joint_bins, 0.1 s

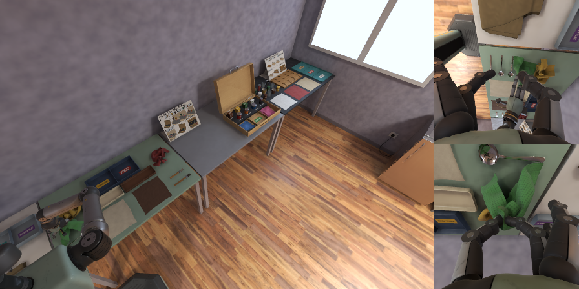R joints 78 15 -98 87 -66 -30 57, 597 -3 180, 38 7 -92, -18 98 0, 0, tips 0 -12 144, 23 77 145, 0 4 142, -23 78 145. L joints 115 50 -113 112 -73 17 -29, 498 237 352, 0 -14 -99, 100 0 0, 40, tips 0 30 145, 23 -103 129, 0 -28 147, -23 -102 129. Torso joints 894. Base. Camera -499 -491 1618, 49 -43 -76, -67 -74 -1

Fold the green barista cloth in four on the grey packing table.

128 128 128 128 128 128 128 0 128 128 128 128 128 128 128 128 128 128 128 128 128 128 128 128 128 128 128 81 128 128 128 128 128 128 128 128 128 128 128 128 128 128 128 128
